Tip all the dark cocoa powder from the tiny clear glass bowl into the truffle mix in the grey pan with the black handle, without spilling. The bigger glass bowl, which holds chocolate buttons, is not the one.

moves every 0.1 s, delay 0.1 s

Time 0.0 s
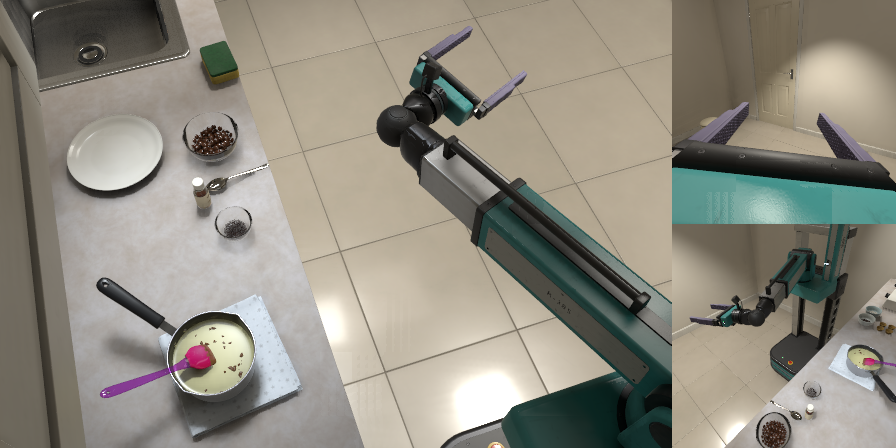C559 R575741488572507569568513428128e540734420

hold
R496501500499499501500
R491502499497497502500
R482503497494493504500
R473505494492490505500
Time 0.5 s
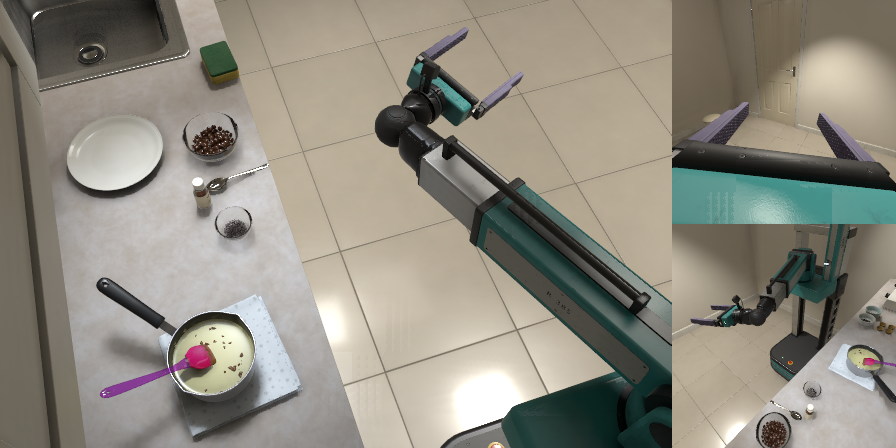C559 R571742488568512572571512431128e539732418

R465507491490488506500
R459508489488487506500
R456508487488486506500
R454508484488485506500
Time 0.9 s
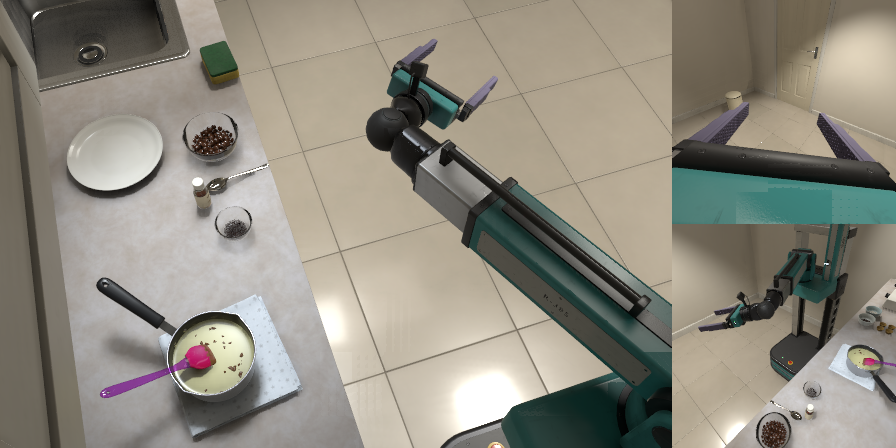C559 R555745484552529580582509443128e535725410

R453508481487485505500
R452509478487485504500
R450509476488484503500
R450510473488484502500
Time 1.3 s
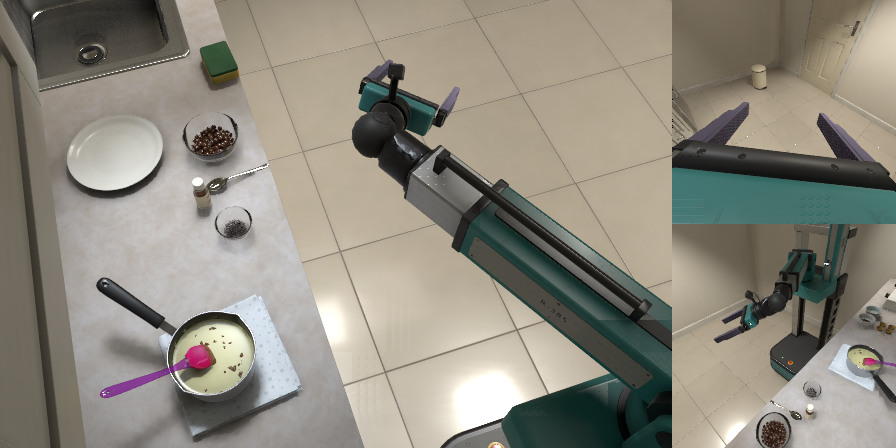C559 R534749476532547582592506461128e530718401

R449510470488484502500
R449510468488484501500
R450510466489484500500
R451510465490484500500
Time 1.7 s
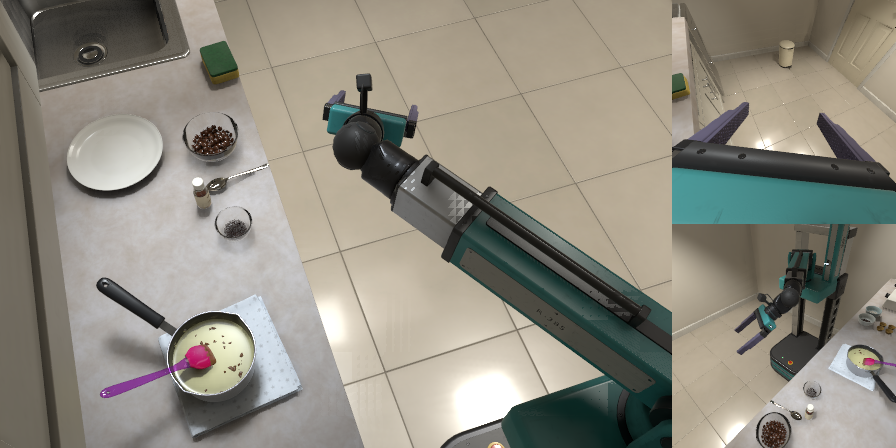C559 R512753463512560579598503482128e523713393

R453511463491483499500
R454512462491483499500
R455512461492483499500
R455512460493483499500
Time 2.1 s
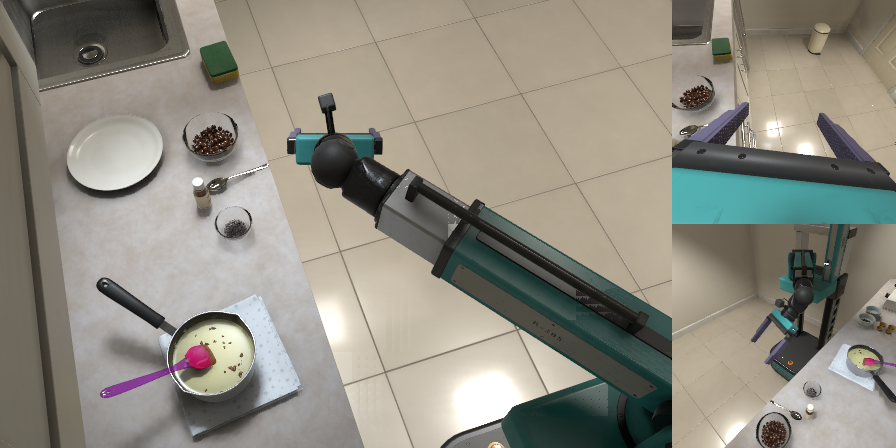C559 R492758448495570572600501506128e516711384

R456513459495482498500
R457514459496481499500
R459515461497480499500
R461515463499480500500
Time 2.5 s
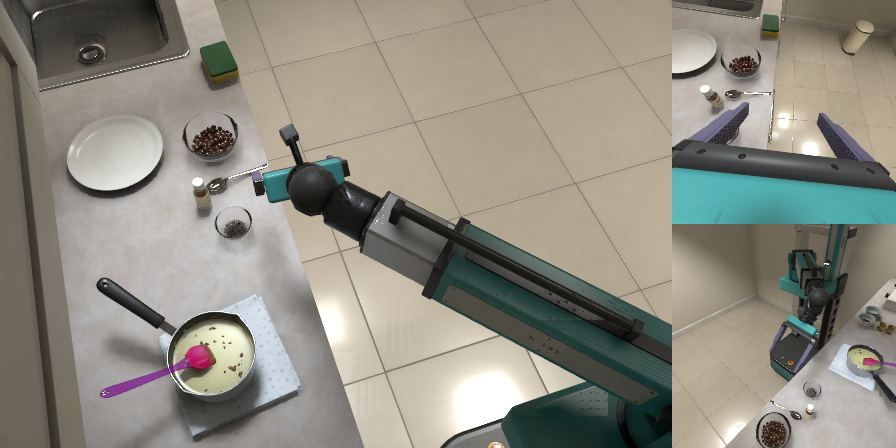C559 R474764431478574564595499533128e511714375

R463516466500480500500
R465517469499480500500
R469517475499481501500
R473516482499482501500
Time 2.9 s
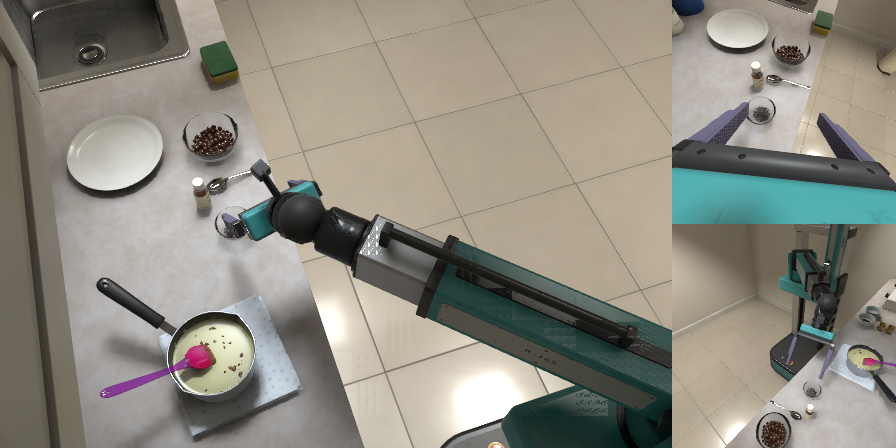C559 R458770419462574555582499558128e508720369

R480514488500485501500
R486510494500489500500
R492506497500494500500
hold
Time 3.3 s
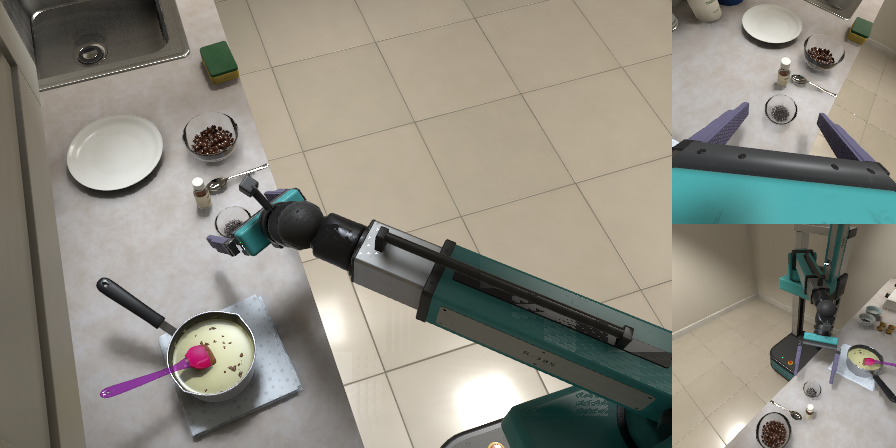C559 R452775415453574548571499570128e507723371

hold
hold
R497504502499500500500
R494510504
R490517507
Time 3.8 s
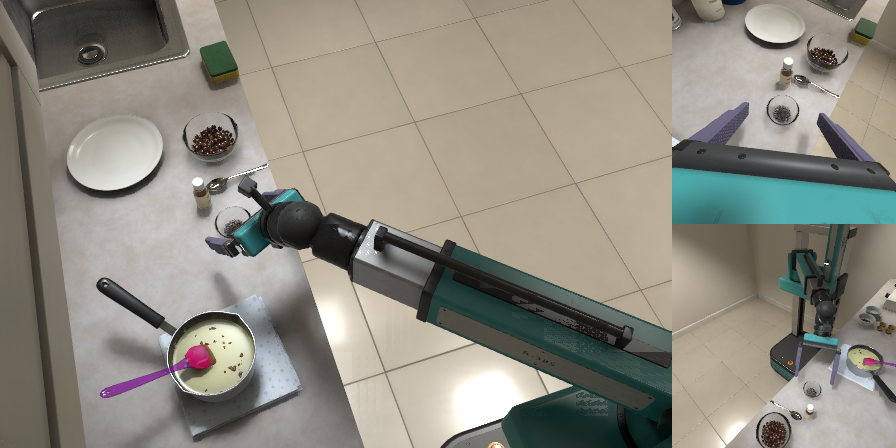C559 R451776416453574548571500571128e506725372

R488520508
R488519509
R491516508499500500460
R494512506499500500460
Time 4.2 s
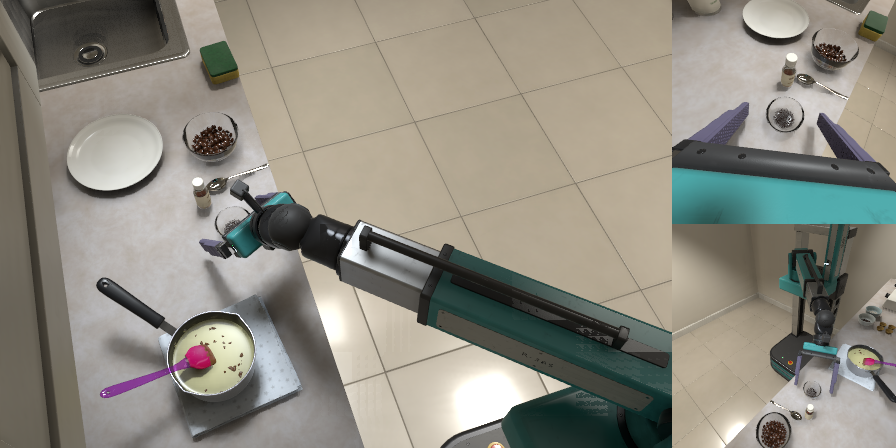C559 R446784419453574547571500570128e501731376

R495509504500500500460
R497505502
R499502501500500500460
R500500500500500500460
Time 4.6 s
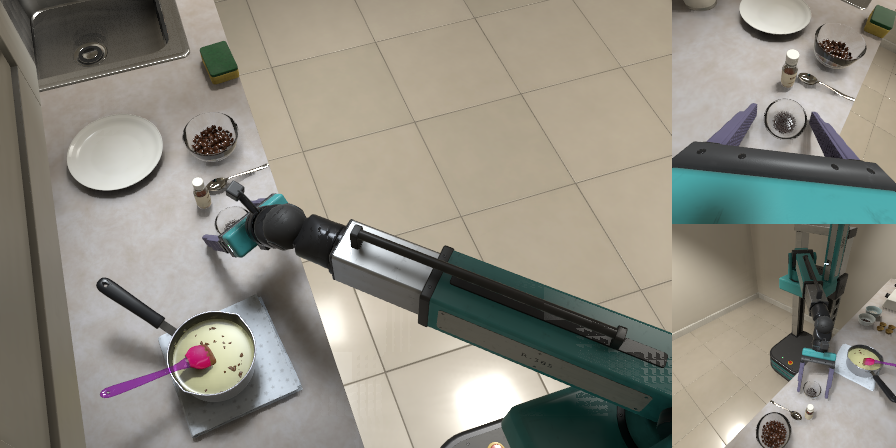C559 R445787421453574547571500570078e500734377

R500500500500500500460
R500500500500500500490
R500500500500500500490
R500500500500500500490
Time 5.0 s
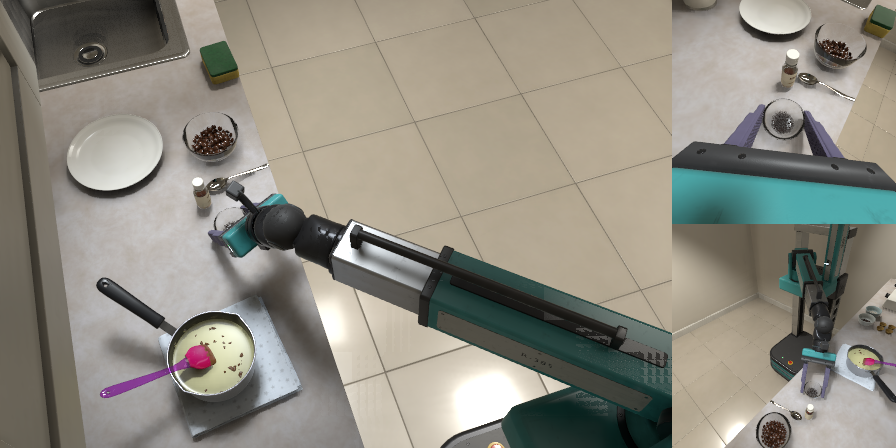C559 R445787421453574547571500570070e500734377

hold
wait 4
R500492499
R500484497500501500500
R500474492500503500500
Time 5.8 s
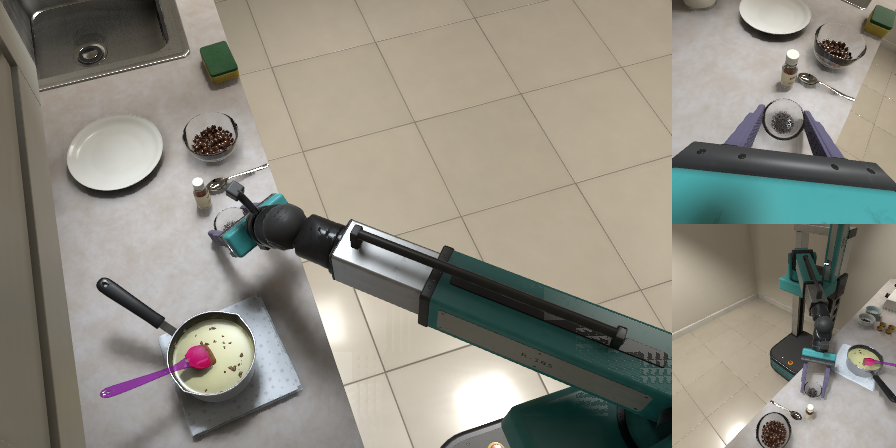C559 R445785421453574547571500570070e500731376

R500469485500506500500
R500466474500509500500
R500467464500512500500
R501471457500513500500
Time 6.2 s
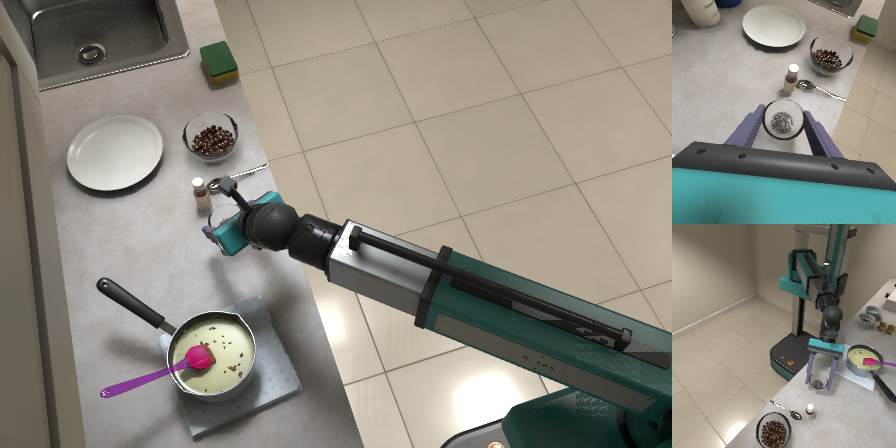C559 R444773412458575551578501563070e496720364

R501477452500513500500
R501483449500512500500
R501487447500511500500
R502491446498510500500
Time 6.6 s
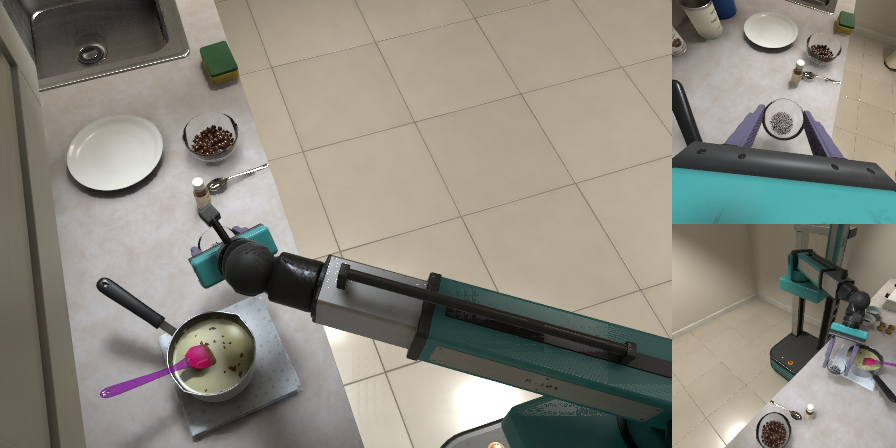C559 R444764392468574559588501548070e490713343

R502493445494509499500
R502495444489508499500
R502497443485508500500
R502499444483508501500
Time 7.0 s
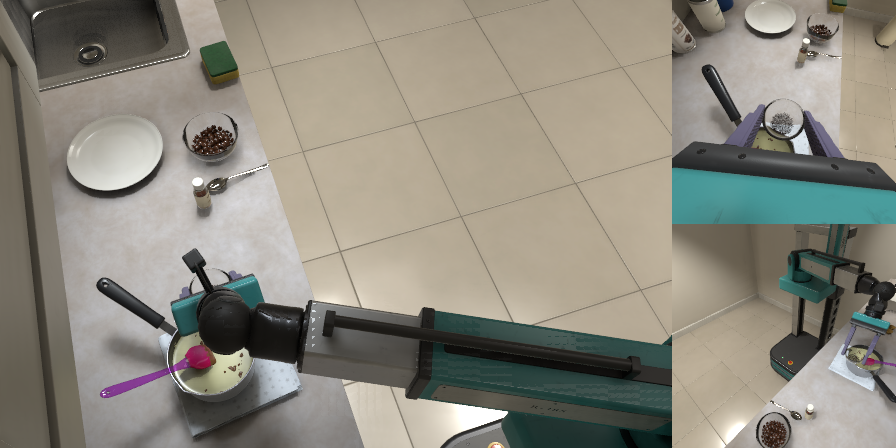C559 R444761369475580554593505535070e486707327

R502501447483506501500
R502502454484505501500
R502502463486504501500
R501503474489502500500
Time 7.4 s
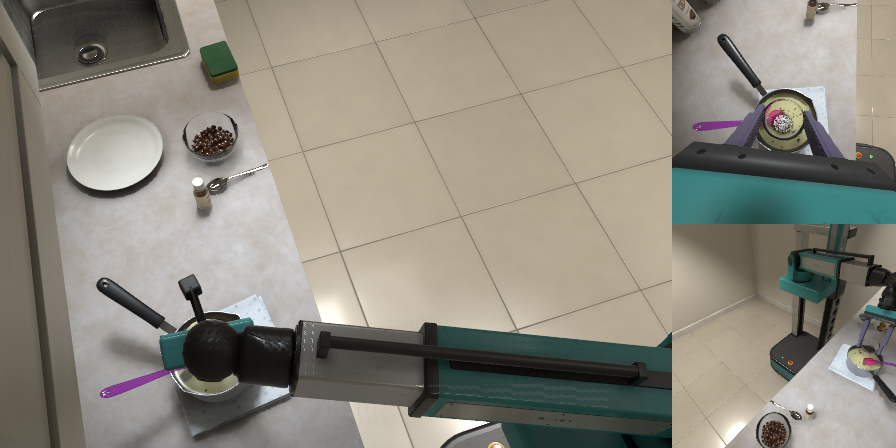C559 R445761348477590537596514524070e485702320

R501502483493501500500
R500501491496500500500
hold
hold
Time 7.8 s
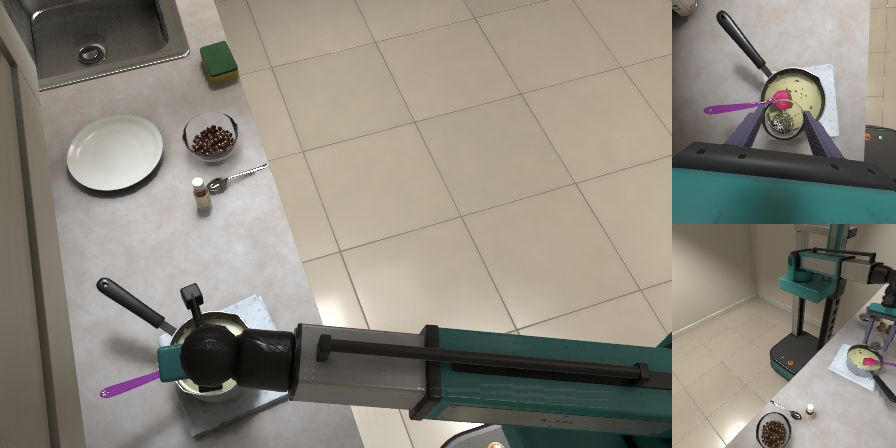C559 R445762341478593529596516522070e485701320

hold
hold
hold
R501500501496500501500
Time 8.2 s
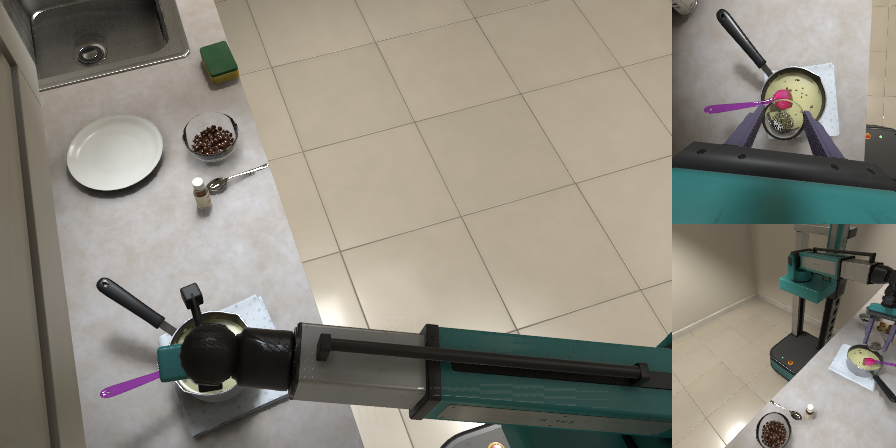C559 R445762341478593529596516522070e485701320

R501500501492500502500
R502499502487500502500
R502498502484500502500
R502498502481500502500
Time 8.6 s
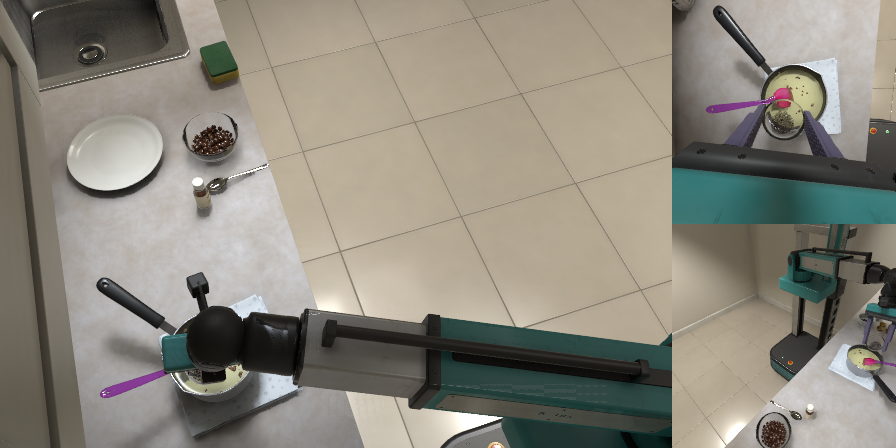C559 R445762342475595517596522519070e488699330

R501499502481500503500
R501499502481500503500
R501499501481500502500
R501499502481500502500
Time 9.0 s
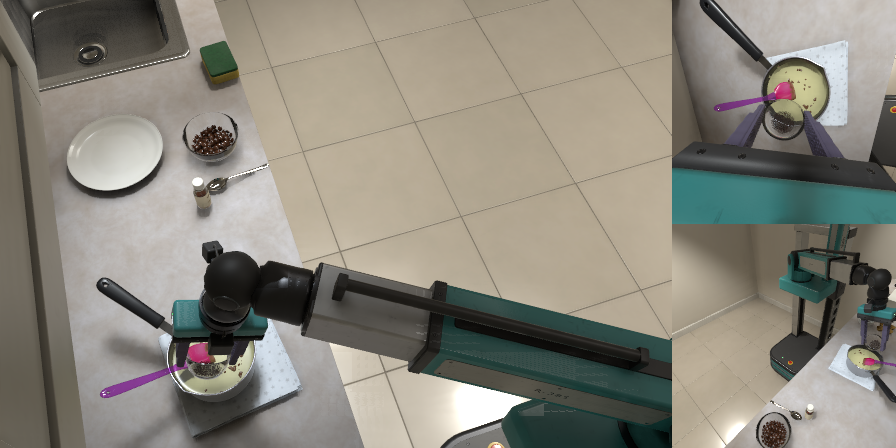C559 R446761342470595491594531512070e491700346

R500499502481500502500
R500499502481499503500
R500499502481499503500
R501499503481500502500
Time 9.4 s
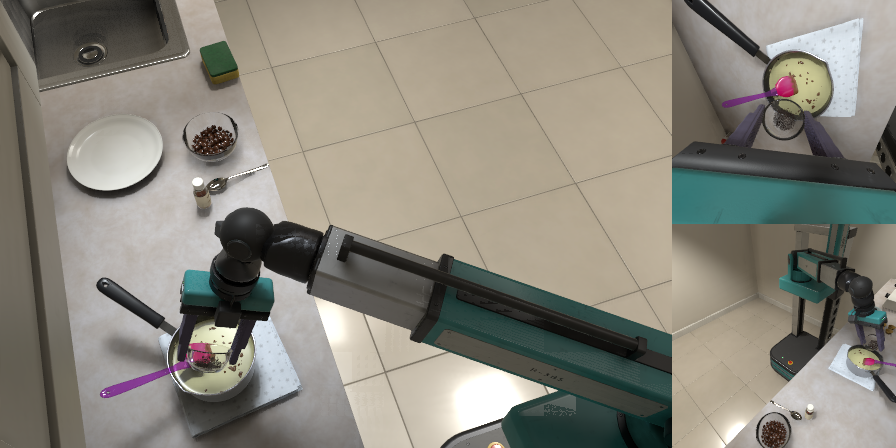C559 R446761343467588465593537503070e493704361

R501498503481500502500
R500499503481500502500
R500499503482500502500
R501499504484500502500
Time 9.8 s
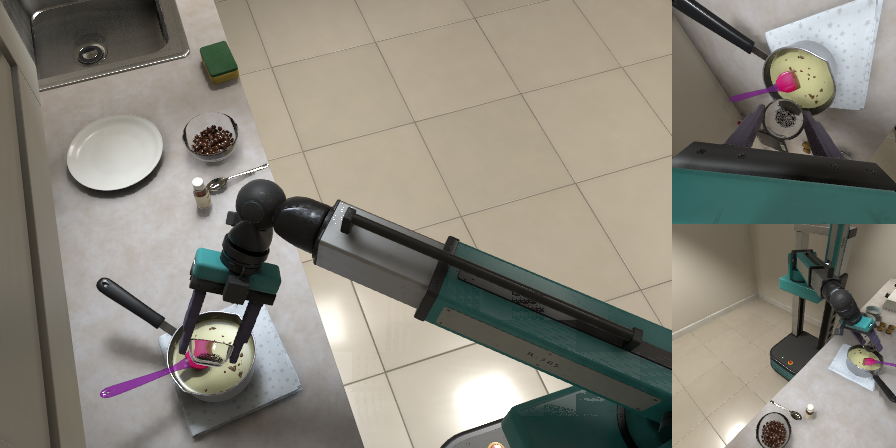C559 R446761344463573443591540493070e495712375

R501499504486500502500
R501499503487500502500
R500499502488500501500
R500499502489500501500
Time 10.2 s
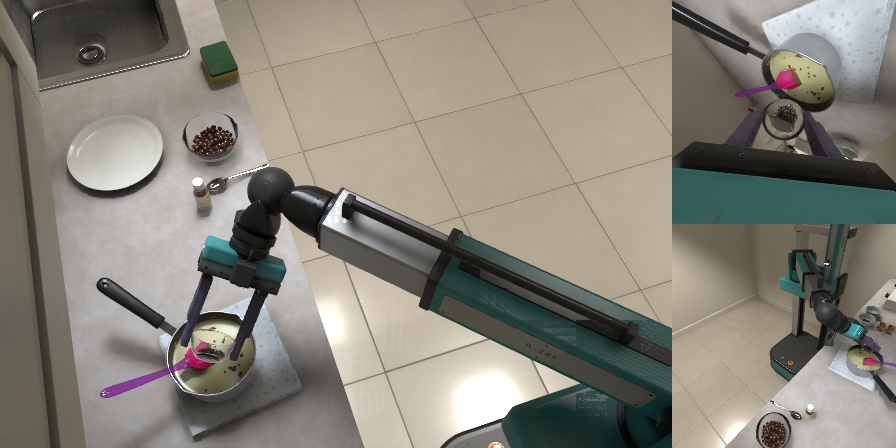C559 R447760345461559429590541484070e496720384

R500498503489500501500
R500498503489500502500
R500499503488500502500
R501499502488500501500
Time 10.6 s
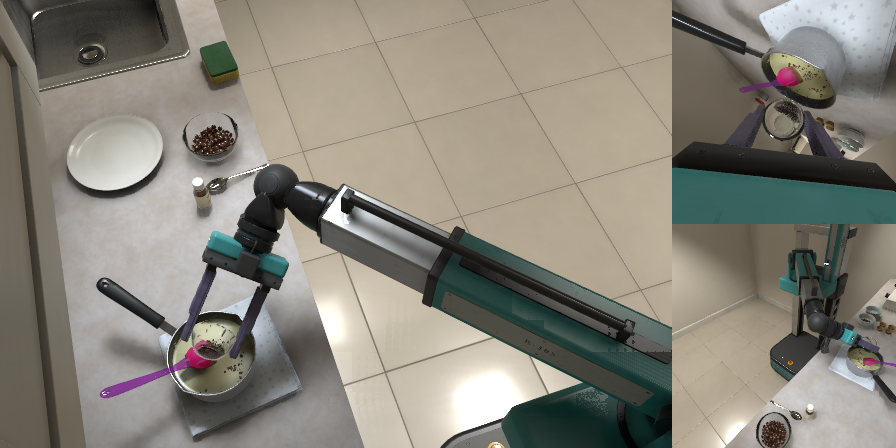C559 R447760347460546421589540478070e496728390

R501499502489500501500
R500499503489500501500
R500500503489500502500
R501500503489500502500
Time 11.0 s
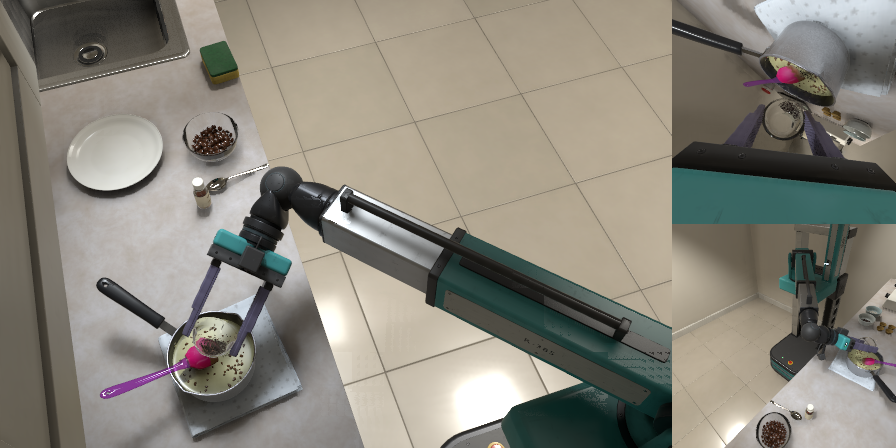C559 R447759348459531414588538471070e497737395

R501499503489500501500
R500499503488500501500
R500499503488499502500
R501500503489499502500
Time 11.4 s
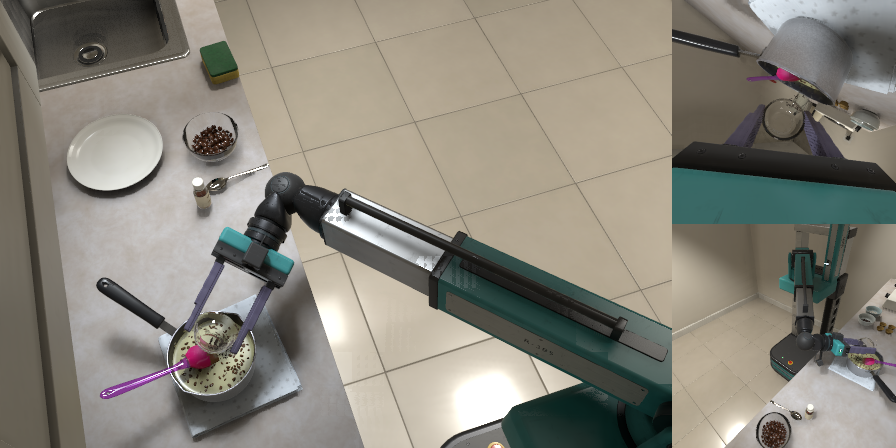C559 R447759349458516411587535465070e497746398

R501499503489500501500
R500499502490500501500
R500499502492500501500
hold
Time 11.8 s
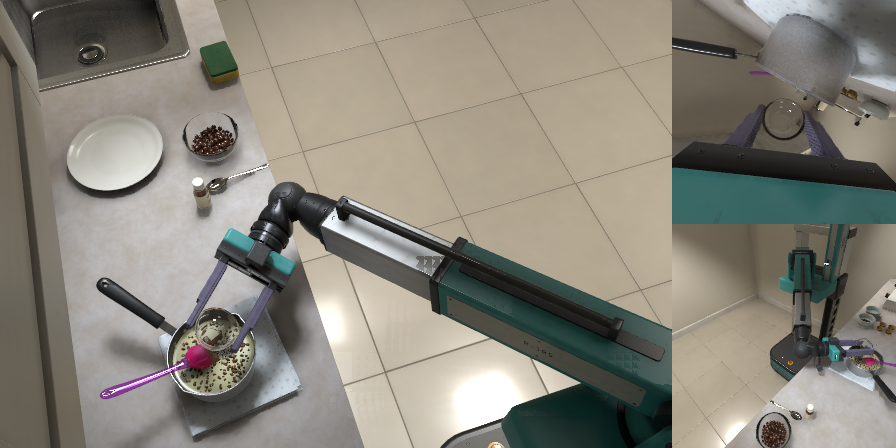C559 R447759350458501409586532461070e497754400

hold
R500499500500500500500
hold
hold
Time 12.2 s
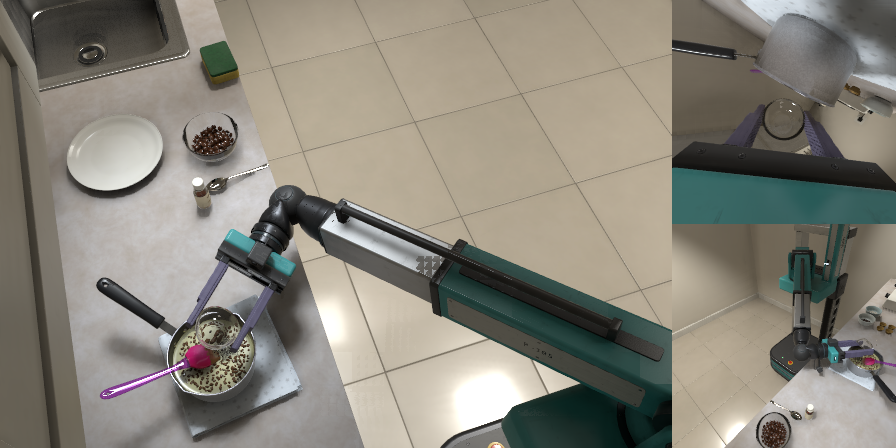C559 R447759350458499409586531460070e497755400

R500500500
hold
hold
hold
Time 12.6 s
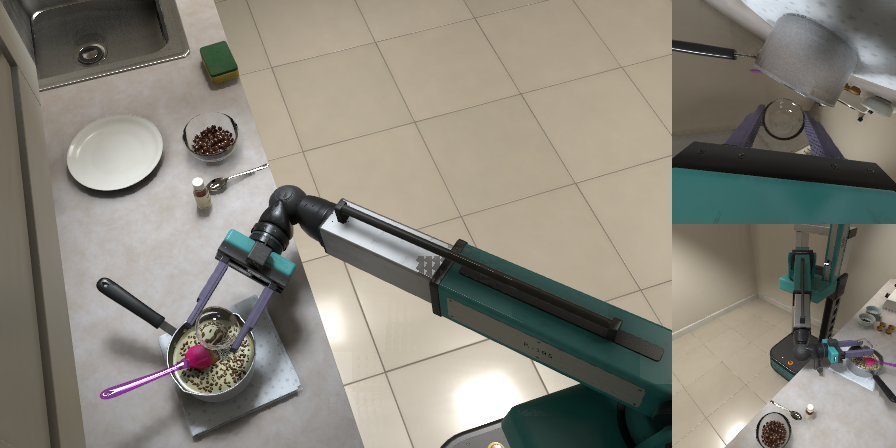C559 R447759350458499409586531460070e497755400

hold
hold
hold
R500499499503500500500
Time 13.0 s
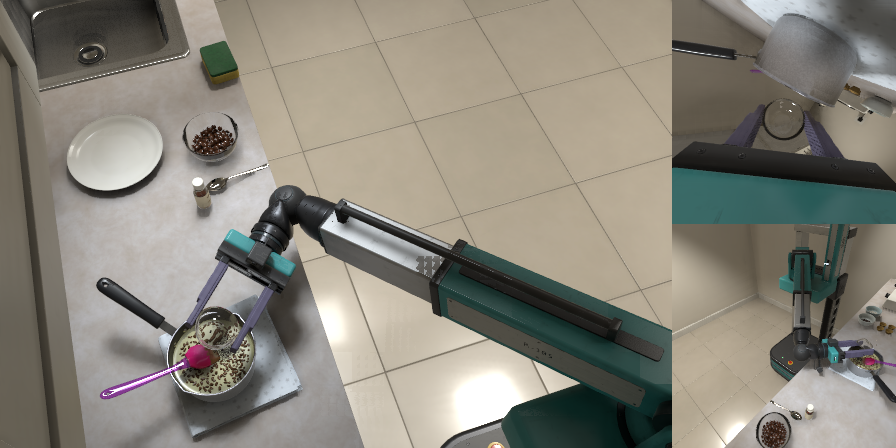C559 R447759350458499409586531460070e497755400

R500499498507499501500
R500498496512498502500
R500499496516498502500
R501498496518498502500
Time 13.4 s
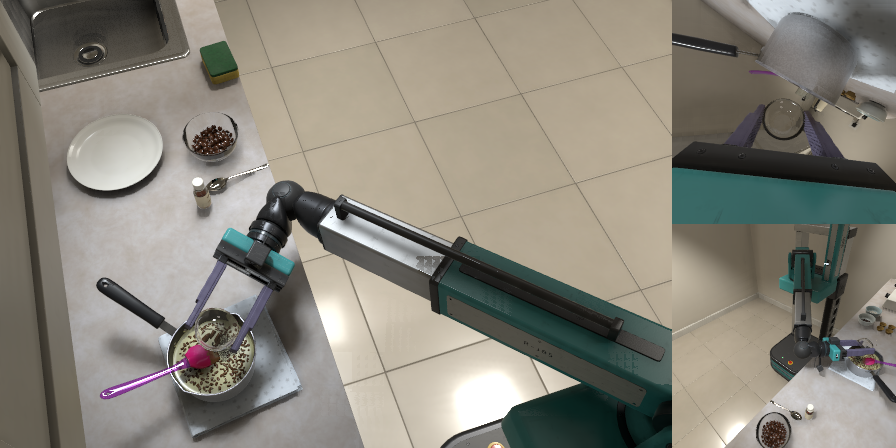C559 R447759349460510409587537466070e496746399

R501498495519498502500
R501497495519498503500
R501497495519498503500
R501497496518498503500
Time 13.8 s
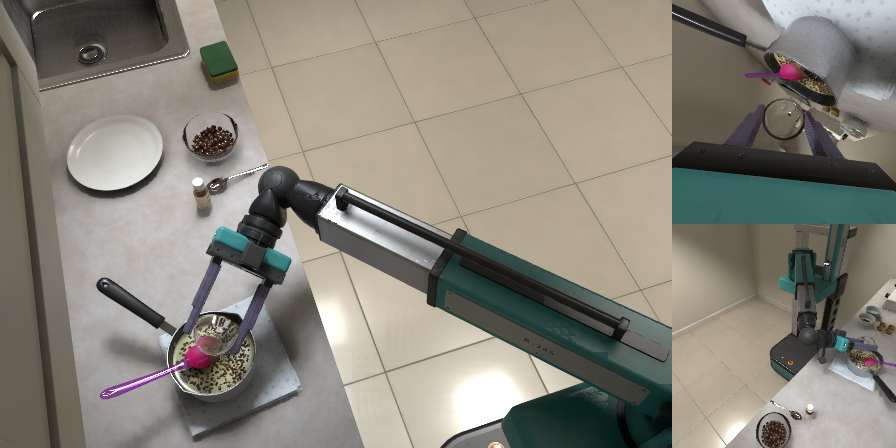C559 R447758347462534414586547480070e495731393

R501497496518498502500
R501497496519498502500
R501497497519497503500
R500497501519497503500
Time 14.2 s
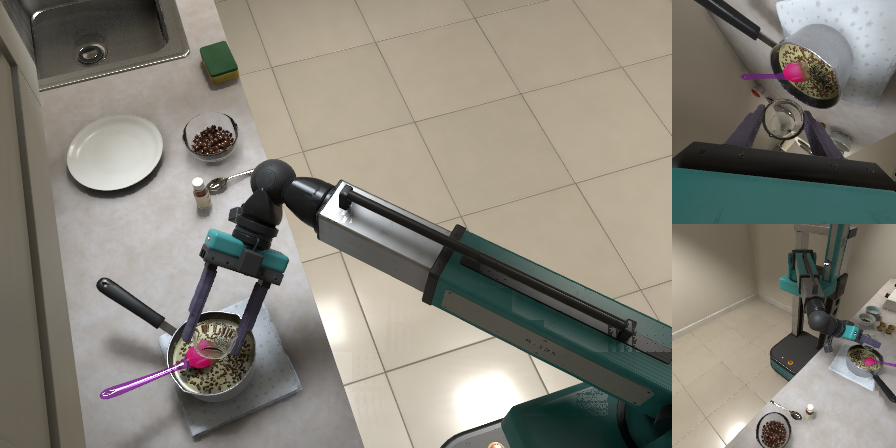C559 R448757345463555425585552497070e495717385

R500497505519498503500
R500496509519498503500
R499496513518498503500
R498497519518498502500
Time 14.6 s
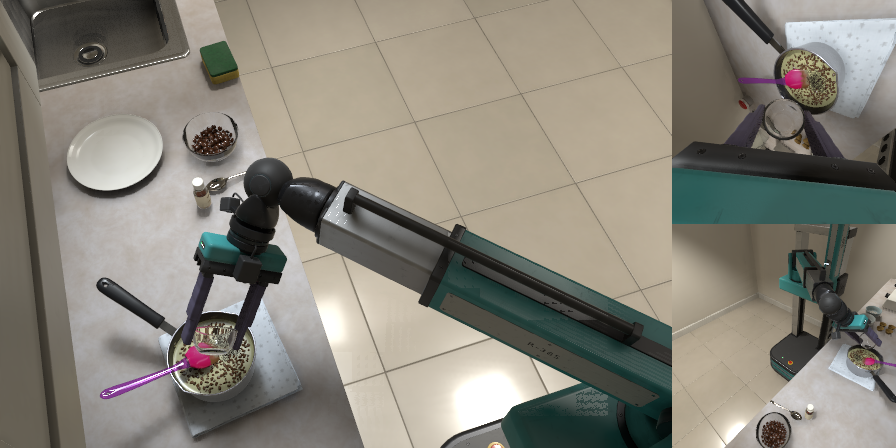C559 R448755348464572441583554515070e496706377

R498497525519498502500
R498498529519498503500
R498499532519498503500
R498501536518498503500
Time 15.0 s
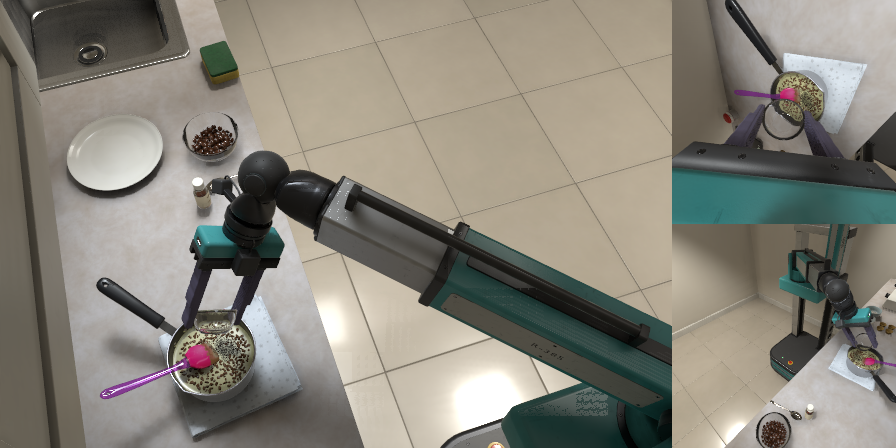C559 R447754358463585462581550531070e496699375

R497502540519498502500
R497504543519498502500
R496506544519498503500
R496508545519498503500
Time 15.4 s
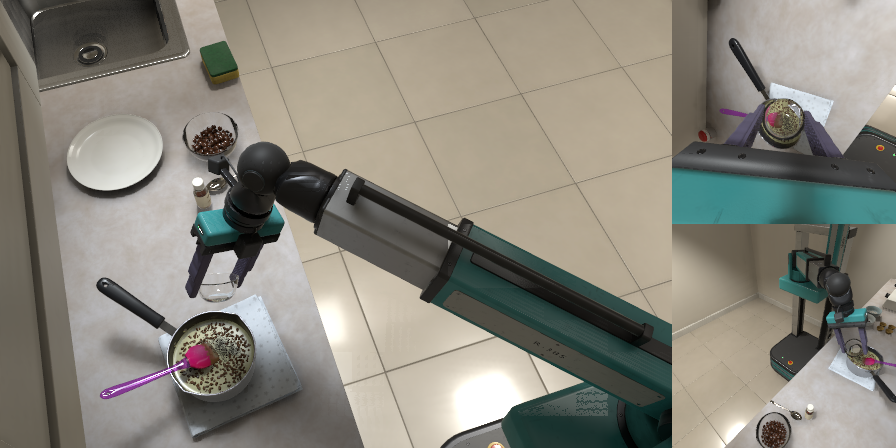C559 R447756375462591484579541546070e496697376

R497510547519498503500
R497512547519498503500
R496514546520498503500
R496517543520498503500
